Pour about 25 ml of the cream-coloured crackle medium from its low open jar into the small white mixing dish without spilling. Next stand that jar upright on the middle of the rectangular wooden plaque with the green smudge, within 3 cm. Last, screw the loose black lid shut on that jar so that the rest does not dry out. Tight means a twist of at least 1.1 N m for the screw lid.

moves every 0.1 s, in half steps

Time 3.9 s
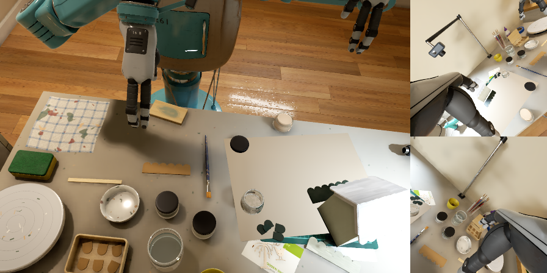C557 R481607340500600499492499400096t515488623i521606624m504606625e425600384 L587594385500600500509500600096t515512623i521394624m504394625e625600438

Lm500501500
R497504503500498496500 L503510499500500504500t500496501i500505501m500505500
R489510510502496492500e472514503 L508528502499498513500
R479520517502494486500e449522505 L515548500497496521500t500496501m500504500
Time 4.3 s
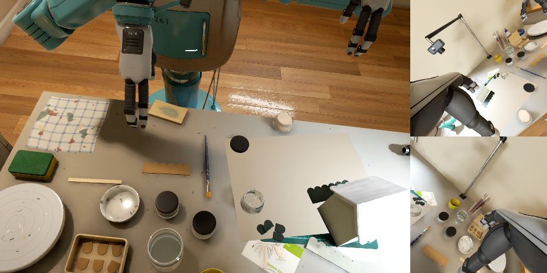C557 R479608341504600500494500400096t515488623i521606624m504606625e423601384 L587597385494600499508501600095t515508624i521399625m504398625e625605438

R474528523505492480500e434528509 L522562501496494527500t500495501i500503501m500501500e487606500
R469532525506490474500e423536515 L523572502498494532500t500499500i500501500m500501500e478614519
R466532526506490472500e418536524 L525580503497492536500e472612538
R466534531506488474500e415538531 L527582504497492536500i500499500e465606552
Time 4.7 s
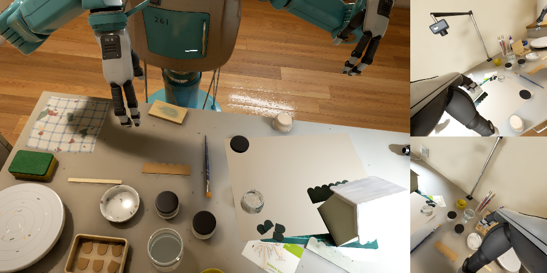C557 R473615347522598504501504400096t515488623i521606624m504606625e407608387 L592613385470595495503506600092t515507624i521401625m504399625e620629441

R466536531506488474500e421544536 L527584504497492536500i500499500e460592563
R466536531506488472500e428554541 L525584503497492536500e456578570
R464536530506490472500 L527584504497492536500e453568568
R465536528506490472500 L527584504497492536500e447564553
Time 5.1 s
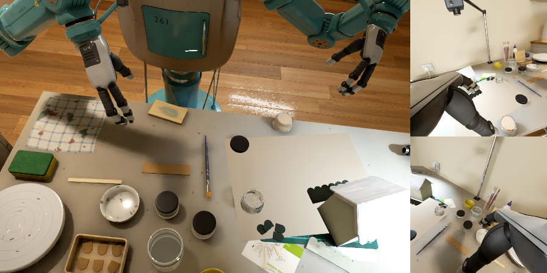C557 R467622354540591510510506401096t515488623i521606624m504606625e392619396 L596630385446584491495508600092t515507624i521400626m504399625e611646455

R467536529506488472500 L525584503497492536500
R467538529506488474500 L521586503497492536500
R467538529506488474500 L519592502497492536500
R468536527506490474500 L508596502496494531500
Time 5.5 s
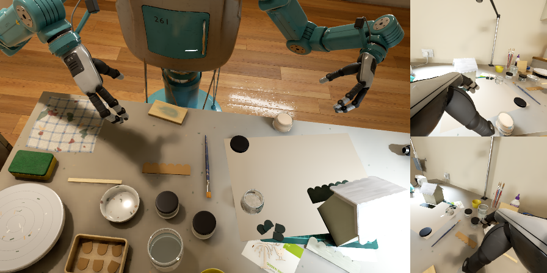C557 R460630360556581517520506402096t515488623i521606624m504606625e381630409 L600648386426566485488508599092t515507624i521400626m504399625e598659461

R470534526506490474500 L492598498498494523500
R472530522504490478500 L480588495499496513500
R477526520505492480500 L476572495499498506500
R482520516505494485500 L478556496
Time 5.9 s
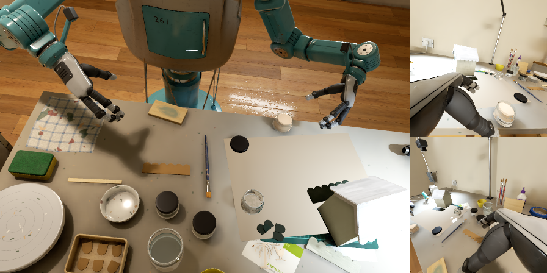C557 R455635365567571523527506404096t515488623i521606624m504606625e374637422 L596665385421559483485508598092t515507624i521400626m504399625e587666464

R486516511502496490500 L481540498
R490510507501498494500 L487524499
hold
hold
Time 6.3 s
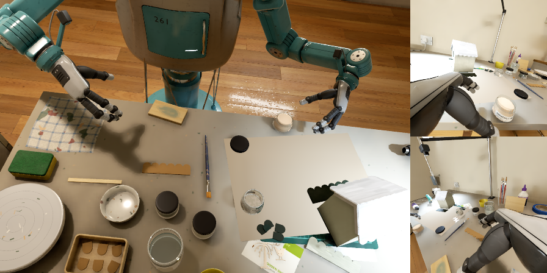C557 R454637366569568524529505404096t515488623i521606624m504606625e372639426 L593669385421559483485508598092t515507624i521400626m504399625e583668465

R497500501 L498500499t500499500
R482500505 L490504498t500493500i500506500m500506500
R463500509 L478512496t500489500i500511500m500511500
R440500516 L462518496t500493501i500503500m500502500
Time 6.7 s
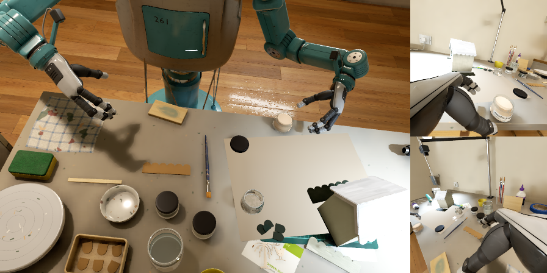C557 R449637368569568524529505404096t515488623i521606624m504606625e370638429 L590671384421559483485508598076t516498624i521408626m504407625e582669466

R423500519 L452522493t500499500i500499500m500501500
R416502519 L446520493t499498500i500503500m500504500
R421502518 L449518492t500491500i500506500m500504500
R430502518 L455514492t500500499i500499500m500501500
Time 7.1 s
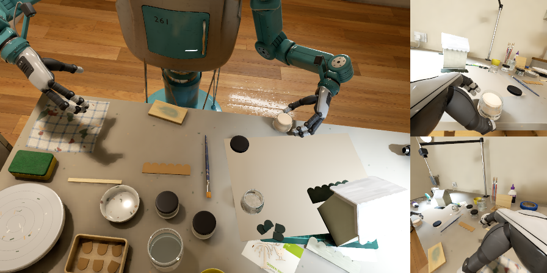C557 R432637372569568524528505404096t515488623i521606624m504606625e362632442 L580675383421559483485508598068t515493625i521411626m504409625e574671468

R440500516 L463510494t500500499i500499500m500501500e489498519
R455500512 L471508495t500503500i500501500e502492523
R468500507 L479504497e504494520
R483500503 L488502497m500501500e502498510
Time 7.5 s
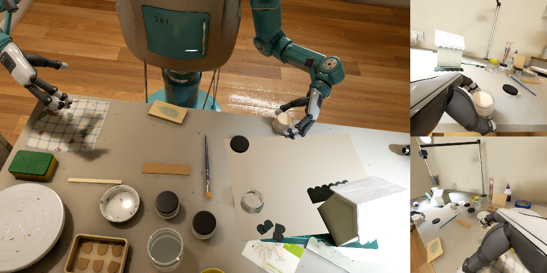C557 R423637374569568524529505404096t515488623i521606624m504606625e359628449 L574677382421559483485508598071t515496624i521411626m504410625e573671471

hold
hold
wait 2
Lt500496500i500503500m500505500
hold
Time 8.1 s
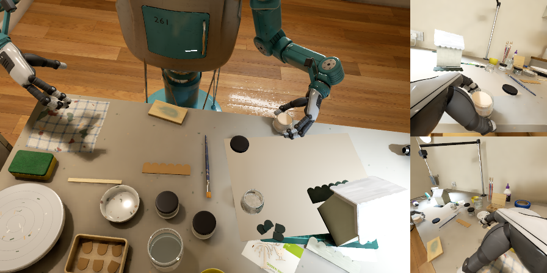C557 R423637374569568524529505404096t515488623i521606624m504606625e359628449 L574677382421559483485508598069t515495625i521412626m504412625e573671472

Lt500496500m500505500
Lt500496500i500503500m500505500
Lt500496500m500505500
Lt500496500i500503500m500505500
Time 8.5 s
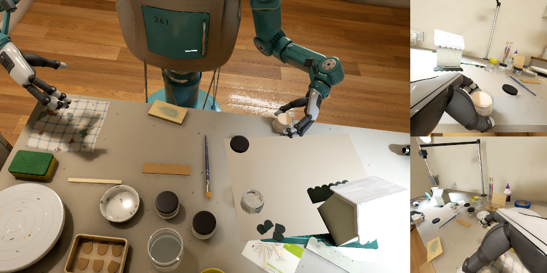C557 R423637374569568524529505404096t515488623i521606624m504606625e359628449 L574677382421559483485508598058t515490625i521415626m504418625e573671472

Lt500496500i500503500m500505500
Lt500496500i500504500m500505500
Lt500501500i500504500m499500500
Li500504500m500499500
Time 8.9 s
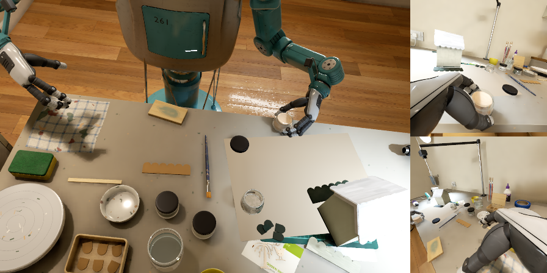C557 R423637374569568524529505404096t515488623i521606624m504606625e359628449 L574677381421559483485508598053t515488625i521420626m504421626e573671472

Li500505500
Li500506500
Li500506500
Lt500495499i500504499m500502499
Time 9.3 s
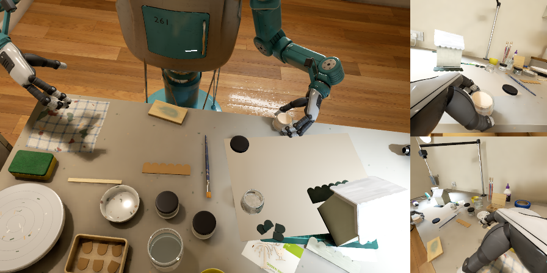C557 R423637374569568524529505404096t515488623i521606624m504606625e359628449 L574677381421559483485508598052t515490625i521425626m504420626e573671472

Lt501483498i500509498m500506499
Lt501473495i500515496m500509498
Lt502472495i499517496m500509498
Lt502472494i499519495m500511497
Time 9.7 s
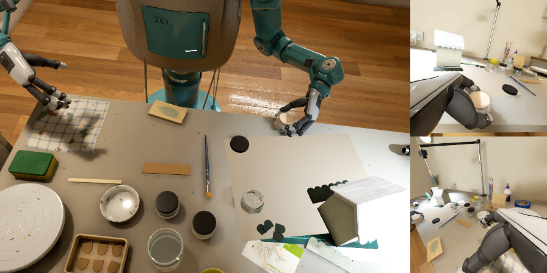C557 R423637374569568524529505404096t515488623i521606624m504606625e359628449 L574677382421559483485508598043t516483624i521428625m504423625e573671472

Lt501473494i499518496m500511498
Lm500512498
L500496500
L498484499t501472493i499518495m501512497
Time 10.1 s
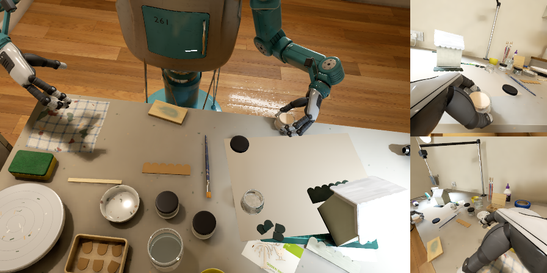C557 R423637374569568524529505404096t515488623i521606624m504606625e359628449 L574676381421559483485508598042t516484624i521430625m504424625e573671472

L493466497
L485446493
L476432485500502500500
L460426473
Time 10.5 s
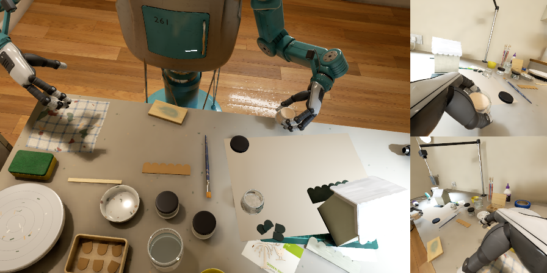C557 R423637374569568524529505404096t515488623i521606624m504606625e359628449 L571666380421559483485508599041t515483624i521430625m504424625e577670470

L441434461499504502500t502471493i499518495m500513497
L423452451499504502500e506510443
L415470445499504502500e495514436
L411484441500504500500e486514436
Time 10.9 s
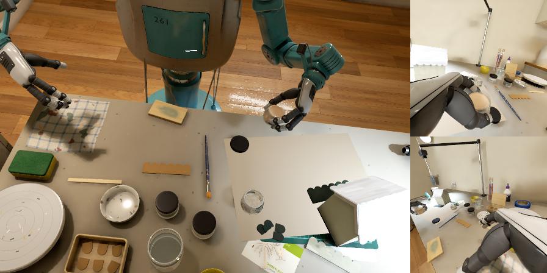C557 R423637374569568524529505404096t515488623i521606624m504606625e359628449 L556656370420559486488508599041t515484624i521431625m503424625e579672459

L411494441500504500500e479512435
L408496442500504500500e471512434
L408498442500504500500e466512431
L408498442498504499500e461510431
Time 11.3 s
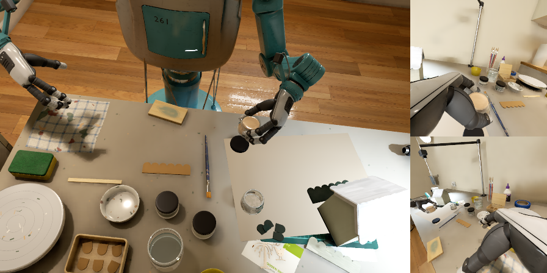C557 R423637374569568524529505404096t515488623i521606624m504606625e359628449 L537655358420559489491507599041t515484624i521431625m503424625e574674444

L410498443497504501500e457506431
L409498440499504502500e452502432
L407496439500504500500e470492431
L407496439500504500500e476486434
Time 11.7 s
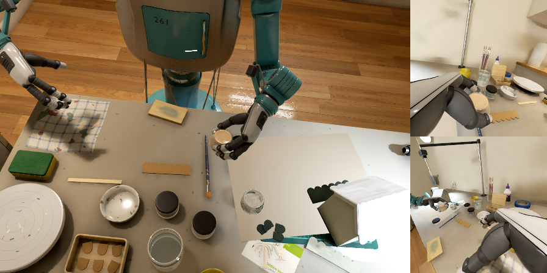C557 R423637374569568524529505404096t515488623i521606624m504606625e359628449 L517654346419558491495507600041t515484624i521431625m503425625e566674430

L411498441498504499500e483480432
L411498441500504500500e474480433
L411496441500504500500e477474430
L409496440500504500500e485464427
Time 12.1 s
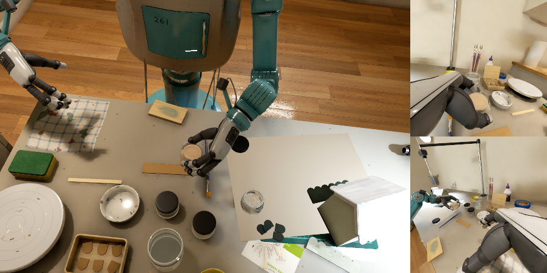C557 R423637374569568525529505404096t515488623i521606624m504606625e359628449 L498653334419559494498507600041t515483624i521431625m503425625e562669415

L409498440498504499500e483458428
L409502440500504500500e479454431
L412510443499504502500e480452433
L419526447499504502500e484452440
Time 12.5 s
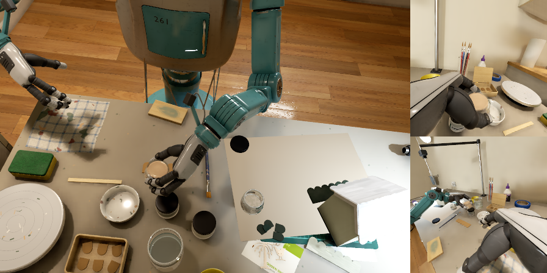C557 R423637374569568524529505404096t515488623i521606624m504606625e359628449 L479653322419559497502507600040t515483624i521431625m503425625e558659400

L432540453e480458453
L447544462500502500500e470474470
L460542473e466488484
L471536482
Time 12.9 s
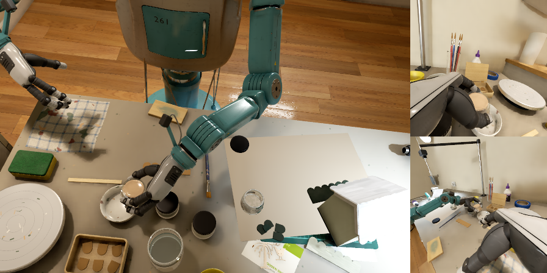C557 R423637374569568525529505404096t515488623i521606624m504606625e359628449 L467662314419559499504507600040t515483624i521432625m503425625e553653393

L482524487
hold
L496504498
hold
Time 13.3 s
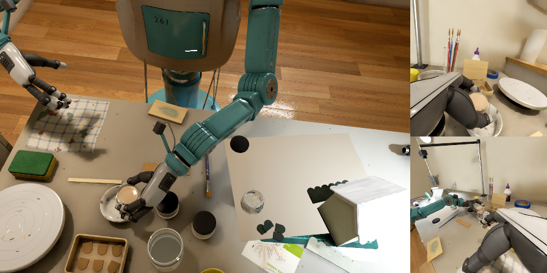C557 R423637374569568524529505404096t515488623i521606624m504606625e359628449 L465665312419558498504508600040t515483624i521432625m503425625e550653392

L500500500
hold
hold
hold
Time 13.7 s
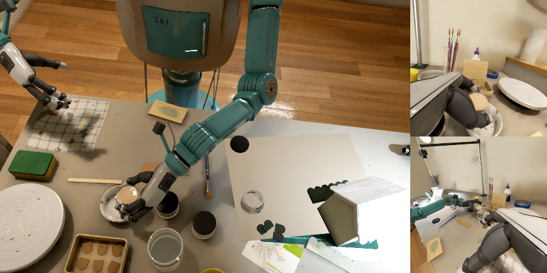C557 R423637374569568524529505404096t515488623i521606624m504606625e359628449 L465665312419558498503507600040t515483624i521432625m503425625e550653392

hold
hold
hold
hold
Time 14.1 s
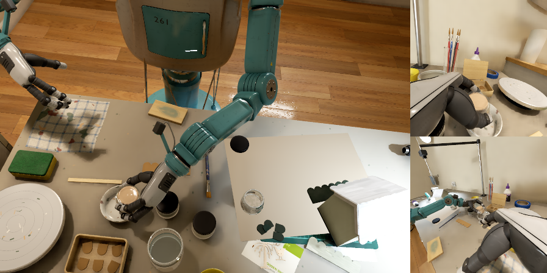C557 R423637374569568524529505404096t515488623i521606624m504606625e359628449 L465665312419558498503507600040t515483624i521432625m503425625e550653392

hold
hold
hold
hold
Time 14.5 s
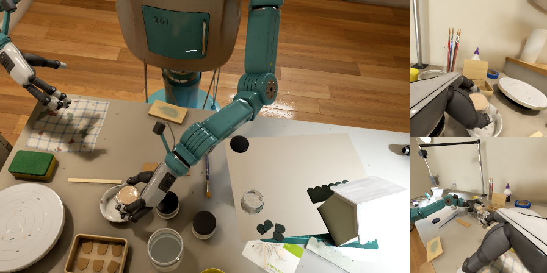C557 R423637374569568524529505404096t515488623i521606624m504606625e359628449 L465665312419558498503507600040t515483624i521432625m503425625e550653392

hold
hold
hold
hold
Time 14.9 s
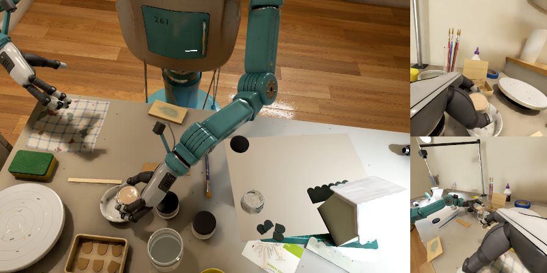C557 R423637374569568524529505404096t515488623i521606624m504606625e359628449 L465665312419558498503507600040t515483624i521432625m503425625e550653392

hold
hold
hold
hold
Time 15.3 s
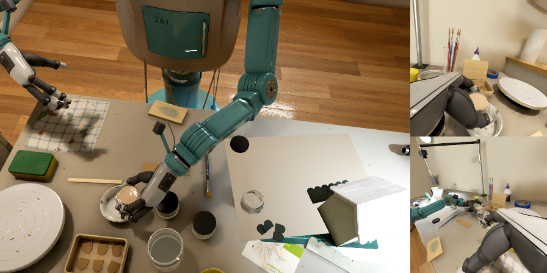C557 R423637374569568524529505404096t515488623i521606624m504606625e359628449 L465665312419558498503507600040t515483624i521432625m503425625e550653392

hold
hold
hold
hold
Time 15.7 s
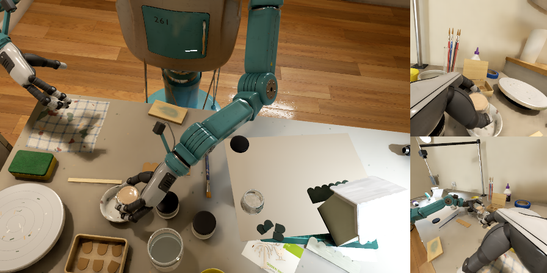C557 R423637374569568524529505404096t515488623i521606624m504606625e359628449 L465665312419558498503507600040t515483624i521432625m503425625e550653392

L489502499500502487500
L481504498497502472500
L485500500498500466500
L497500501499498464500
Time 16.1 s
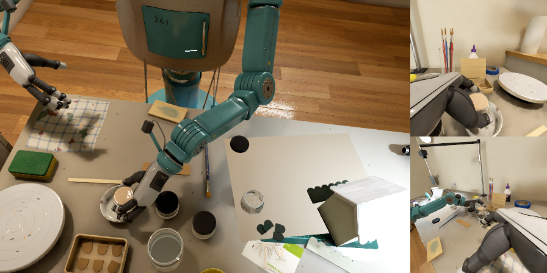C557 R423637374569568525529505404096t515488623i521606624m504606625e359628449 L463666312429570498505508600040t515483624i521432625m503425625e546650390

L502498501498500466500
L503498499498500466500
L503498499500500467500
L502498501500500467500
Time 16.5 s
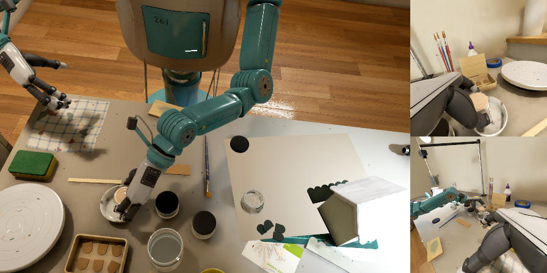C557 R423637374569568524529505404096t515488623i521606624m504606625e359628449 L464666312448586497507507600040t515483624i521432625m503425625e543644386

L500496500498500466500
L500496500499500464500
L499498502499500464500
L499498502500500467500e474456484
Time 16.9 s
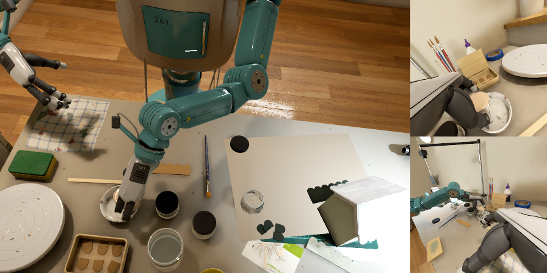C557 R423637374569568525529505404096t515488623i521606624m504606625e359628449 L465666312471596497508506599040t515483624i521432625m503425625e537637383

L500498500500500467500e475450482
L498498499498500466500e469448486
L497500501498500466500e462450491
L497498501499500469500
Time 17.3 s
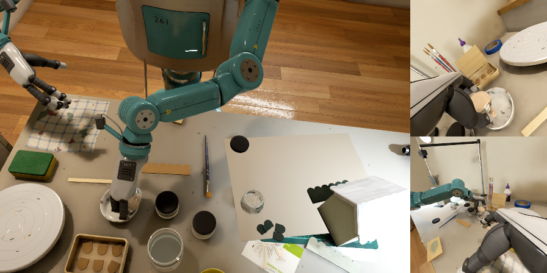C557 R423637374569568524529505404096t515488623i521606624m504606625e359628449 L465667312495600496510505599040t515483624i521432625m503425625e530627380

L500498500500500480500e472470498
hold
L501500498
hold
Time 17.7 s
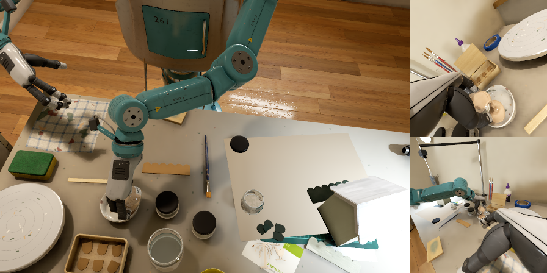C557 R423637374569568525529505404096t515488623i521606624m504606625e359628449 L466667312504600496510504599040t515483624i521432625m503425625e527623380

hold
hold
hold
hold
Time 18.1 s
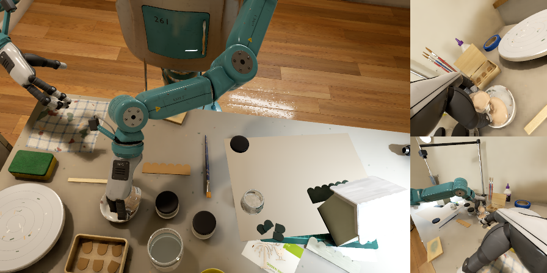C557 R423637374569568524529505404096t515488623i521606624m504606625e359628449 L466667312504600496510504599040t515483624i521432625m503425625e527623380

hold
hold
hold
hold
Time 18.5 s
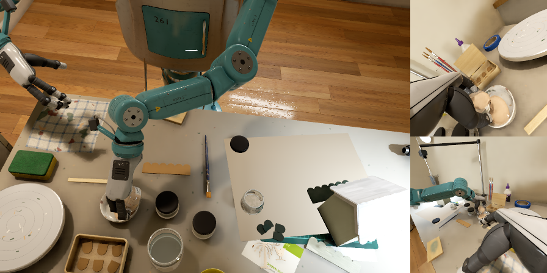C557 R423637374569568524529505404096t515488623i521606624m504606625e359628449 L466667312504600496510504599040t515483624i521432625m503425625e527623380

hold
hold
hold
hold
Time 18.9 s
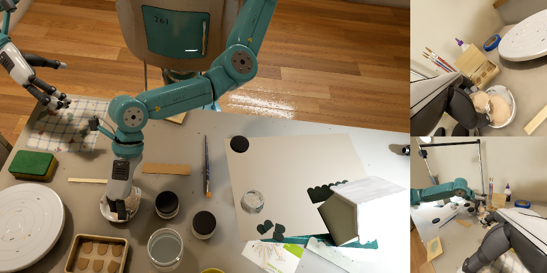C557 R423637374569568524529505404096t515488623i521606624m504606625e359628449 L466667312504600496510504599040t515483624i521432625m503425625e527623380

hold
L500498500499500502500
L502498501500500515500e530504492
L503498499502500529500e557506487
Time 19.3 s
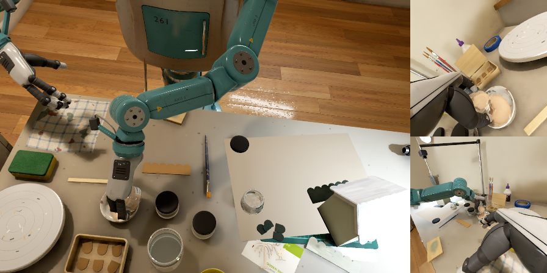C557 R423637374569568524529505404096t515488623i521606624m504606625e359628449 L465666312500600495510505599040t515483624i521432625m503425625e529624379

L504500500502500538500
L502500501502500538500
L500500500502500538500
L500500500502500538500
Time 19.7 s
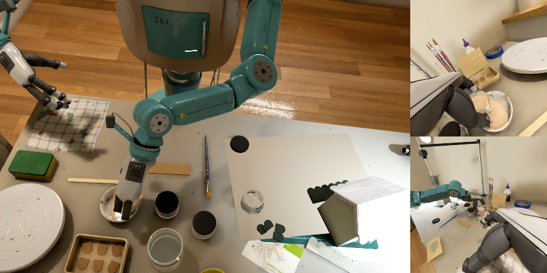C557 R423637374569568524529505404096t515488623i521606624m504606625e359628449 L465666312473596497508506599040t515483624i521432625m503425625e541629378

L500502500501500540500e546532510
L500502500499500539500
L500502500500500538500
L497504501502500538500
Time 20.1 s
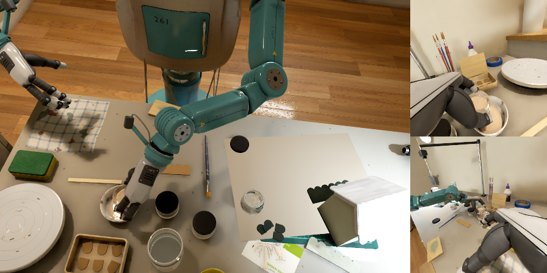C557 R423637374569568524529505404096t515488623i521606624m504606625e359628449 L464666312447585497506507600040t515483624i521432625m503425625e549636381

L497502501502500538500
L497502501502500538500
L496500500501500540500
L496500500500500538500
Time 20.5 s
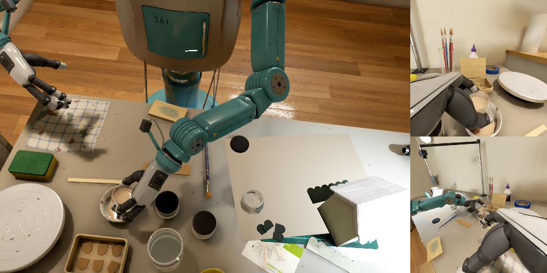C557 R423637374569568524529505404096t515488623i521606624m504606625e359628449 L462666312425567498505507600040t515483624i521432625m503425625e553643385

L498500499501500522500
hold
L500498500499500502500
hold
